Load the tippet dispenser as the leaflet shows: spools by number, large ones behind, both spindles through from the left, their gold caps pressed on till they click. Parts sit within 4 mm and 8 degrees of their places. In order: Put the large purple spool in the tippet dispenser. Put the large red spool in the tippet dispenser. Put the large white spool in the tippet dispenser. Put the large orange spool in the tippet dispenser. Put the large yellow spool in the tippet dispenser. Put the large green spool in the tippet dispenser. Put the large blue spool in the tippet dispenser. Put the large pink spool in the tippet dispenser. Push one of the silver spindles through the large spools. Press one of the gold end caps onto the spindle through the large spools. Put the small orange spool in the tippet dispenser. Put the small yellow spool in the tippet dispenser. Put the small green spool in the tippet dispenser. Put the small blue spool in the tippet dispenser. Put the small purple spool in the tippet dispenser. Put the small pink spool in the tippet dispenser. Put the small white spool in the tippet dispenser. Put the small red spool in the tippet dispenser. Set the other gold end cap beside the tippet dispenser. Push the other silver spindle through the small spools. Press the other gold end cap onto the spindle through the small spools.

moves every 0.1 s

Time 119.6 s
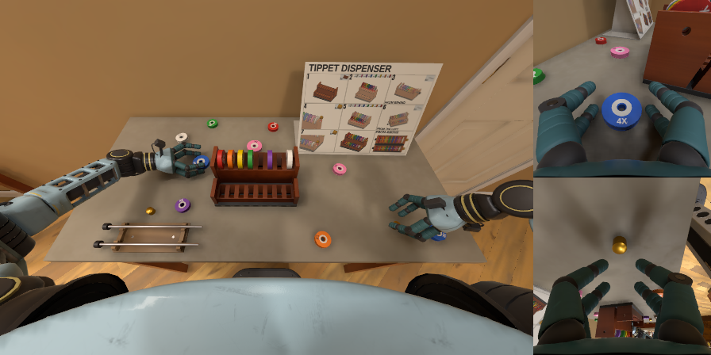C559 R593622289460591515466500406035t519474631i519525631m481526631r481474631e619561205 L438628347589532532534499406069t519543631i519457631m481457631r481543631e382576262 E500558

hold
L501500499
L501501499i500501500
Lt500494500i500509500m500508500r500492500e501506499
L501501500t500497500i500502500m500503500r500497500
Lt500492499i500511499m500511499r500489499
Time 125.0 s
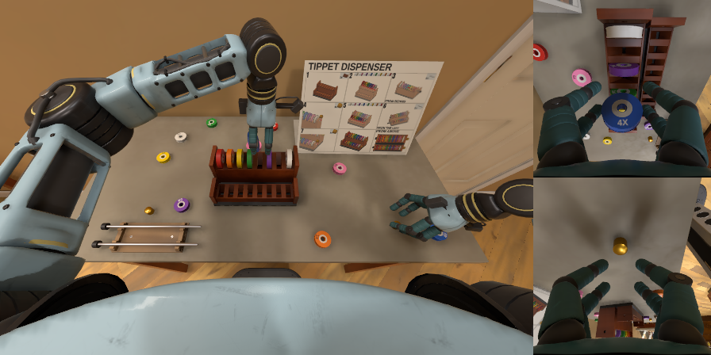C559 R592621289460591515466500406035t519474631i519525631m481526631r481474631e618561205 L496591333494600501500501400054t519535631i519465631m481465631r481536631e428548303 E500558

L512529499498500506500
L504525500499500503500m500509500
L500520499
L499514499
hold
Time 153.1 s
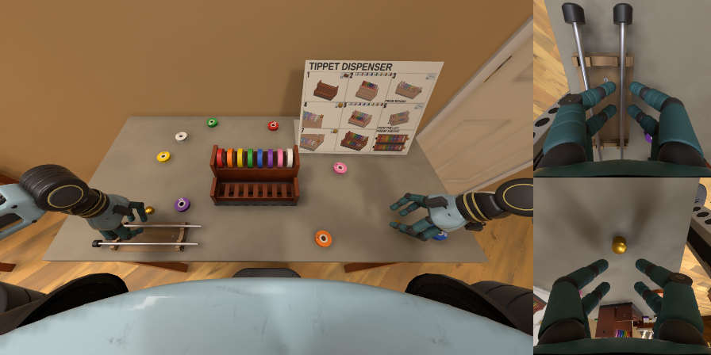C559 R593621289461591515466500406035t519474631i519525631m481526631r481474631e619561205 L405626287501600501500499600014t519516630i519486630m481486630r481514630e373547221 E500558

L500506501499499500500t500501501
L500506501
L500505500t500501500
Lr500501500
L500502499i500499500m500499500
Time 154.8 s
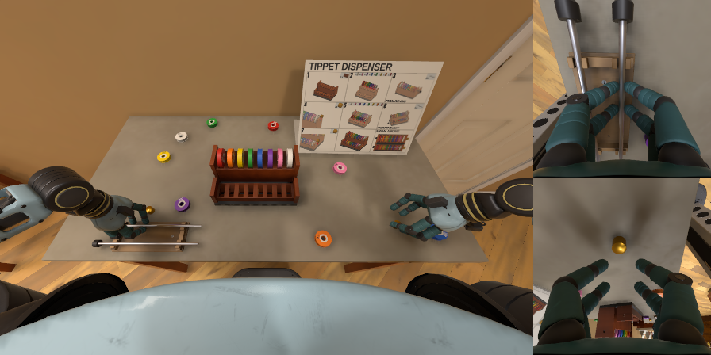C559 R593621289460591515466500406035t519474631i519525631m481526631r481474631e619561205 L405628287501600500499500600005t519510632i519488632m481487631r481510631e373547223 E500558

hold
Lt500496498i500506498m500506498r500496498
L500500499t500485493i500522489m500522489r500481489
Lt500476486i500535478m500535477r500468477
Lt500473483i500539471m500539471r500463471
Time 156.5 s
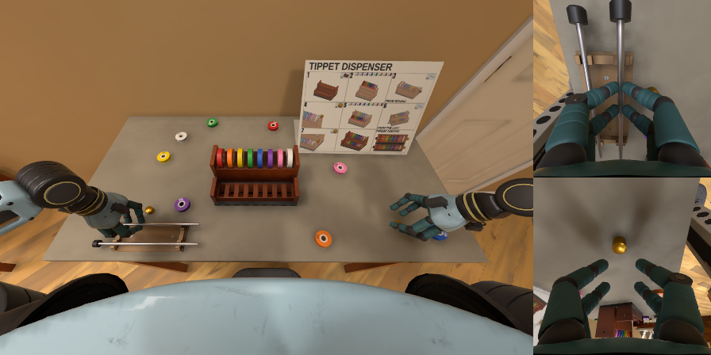C559 R593621289461591515466500406035t519474631i519525631m481526631r481474631e619561205 L405623287501600500499500600001t519506630i519489630m481490630r481507630e373547221 E500558

hold
hold
L499495506
L498490512
L498484520
L498481526
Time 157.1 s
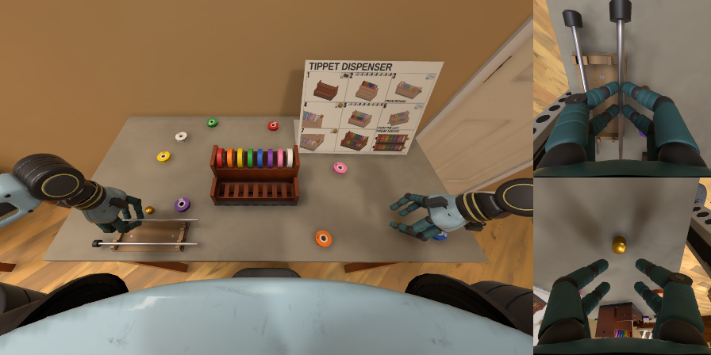C559 R593621289461591515466500406035t519474631i519525631m481526631r481474631e619561205 L405621290501600500499500600001t519506630i519489630m481490630r481507630e373547223 E500558

L499480531
L500481534
L501483536
L501485537i500539470r500465473
L501486539
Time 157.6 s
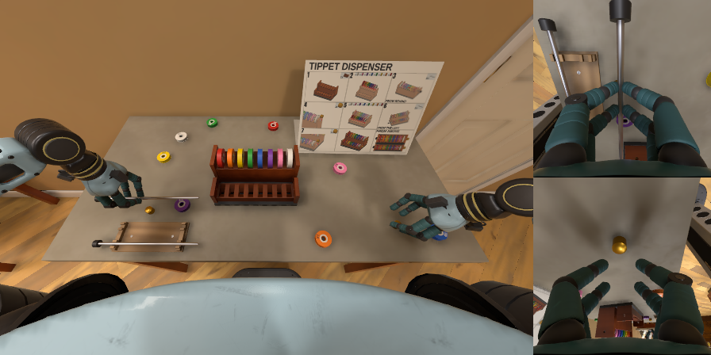C559 R593621289461591515466500406035t519474631i519525631m481526631r481474631e619561205 L405613304501600500499500600001t519506630i519489630m481490630r481507630e372549236 E500558

L501486539501501501500
L502488539e504499536
L502490538
L502492538
Re500500500 L501495536e508498532
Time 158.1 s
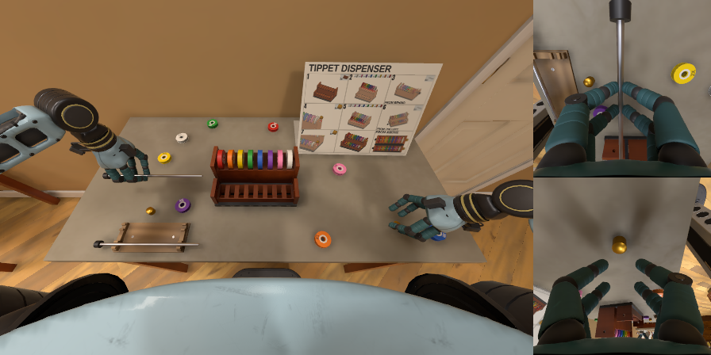C559 R592622289460591515466500406035t519474631i519525631m481526631r481474631e619561205 L405610321500600500500500600001t519506630i519489630m481490630r481507630e374551252 E500558

L504496533
L508497529
L510498523
L510499517
hold
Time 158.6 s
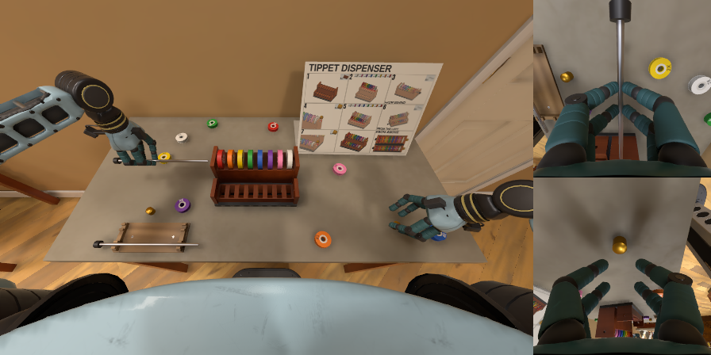C559 R592622289461591515466500406035t519474631i519525631m481526631r481474631e619561205 L408609333500600500500500600001t519506630i519489630m481490630r481507630e377551263 E500558

L503499504
hold
hold
hold
L501500499
L502500500
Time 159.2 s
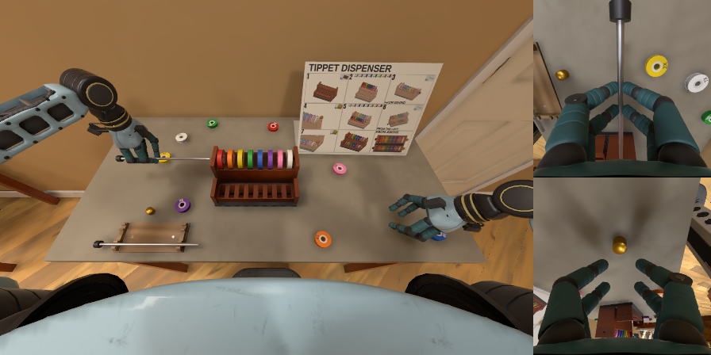C559 R593622289460591515466500406035t519474631i519525631m481526631r481474631e619561205 L409609334500600500500500600001t519506630i519489630m481490630r481507630e378551264 E500558

L504500500
L505500500
L506500500
L505499499
L505499499
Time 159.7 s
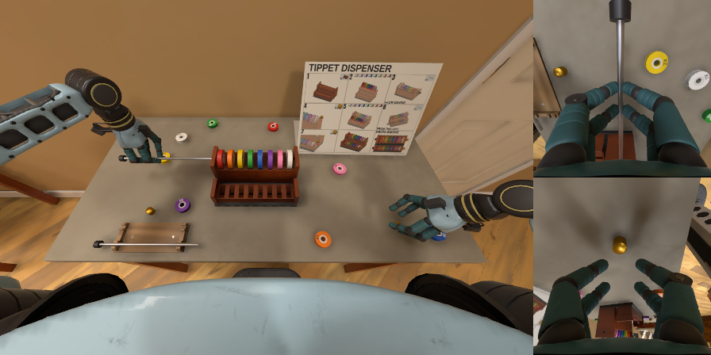C559 R592622289460591515466500406035t519474631i519525631m481526631r481474631e619561205 L411609334500600500500500600001t519506630i519489630m481490630r481507630e378551265 E500558

L505499499
L506499499
L506499499
L506499499i500540469r500465474
L506500499
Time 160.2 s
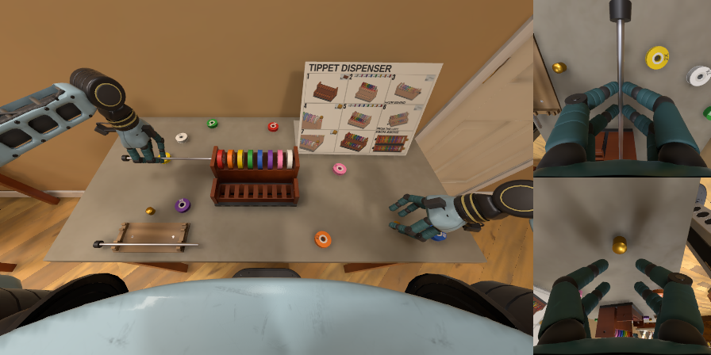C559 R592622289460591515466500406035t519474631i519525631m481526631r481474631e619561205 L414609334500600500500500600001t519506630i519490630m481490630r481507630e379551266 E500558

L506500498
L506500498
L506499498
L506499499
L506499499
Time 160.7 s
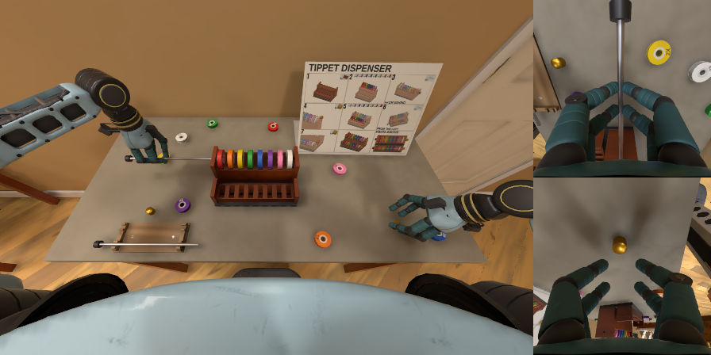C559 R592622289460591515466500406035t519474631i519525631m481526631r481474631e619561205 L416609334500600500500500600001t519506630i519490630m481490630r481507630e379551267 E500558

L506499499
L506499499
L506499500
L505499500
hold
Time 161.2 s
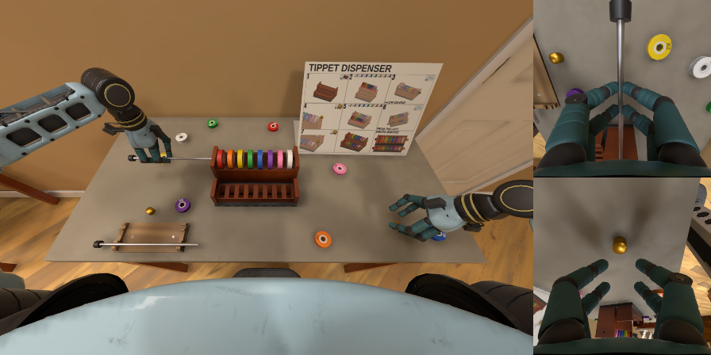C559 R592622289460591515466500406035t519474631i519525631m481526631r481474631e619561205 L419609334500600500500500600001t519506630i519490630m481490630r481507630e380551268 E500558

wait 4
L501500499
L503500499
L506500499
L507499499
L508499499
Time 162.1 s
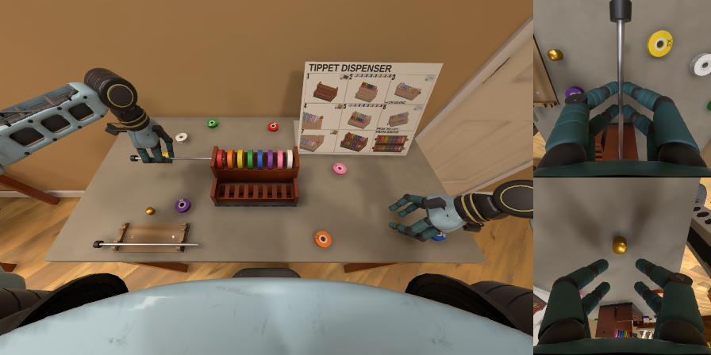C559 R593622289460591515466500406035t519474631i519525631m481526631r481474631e619561205 L420609334500600500500500600001t519506630i519490630m481490630r481507630e380551269 E500558

L508499499
L508499499
L507499499
L507499499
L507499499
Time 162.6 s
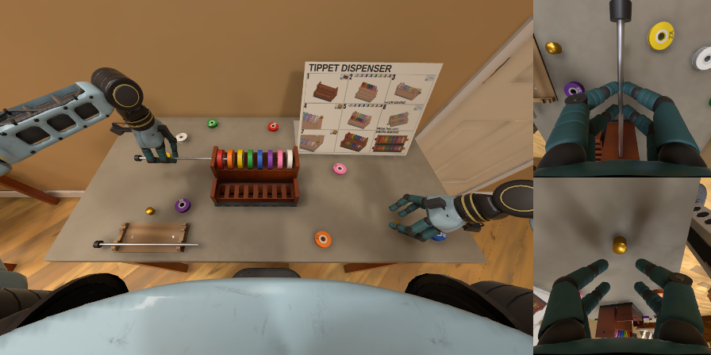C559 R592622289460591515466500406035t519474631i519525631m481526631r481474631e619561205 L423609334500600500500500600001t519506630i519490630m481490630r481507630e381551270 E500558

L507499499i500540468r500466475
L507499499
L507499499
L507499499
L507499499e501496503
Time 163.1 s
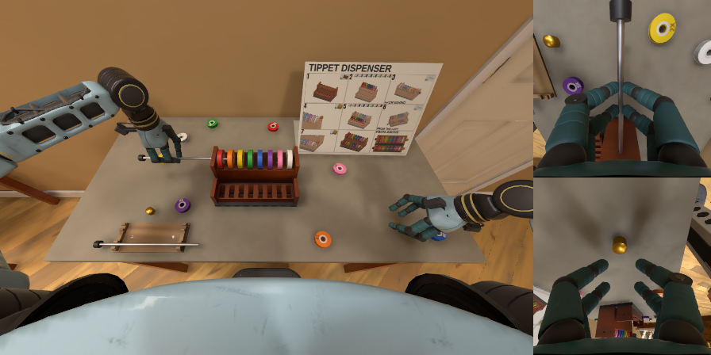C559 R592622289460591515466500406035t519474631i519525631m481526631r481474631e619561205 L427609334500600500500500600001t519506630i519490630m481490630r481507630e382551272 E500558

L507499499
L507499499
L508500499500500499500
L508500499
L507500499
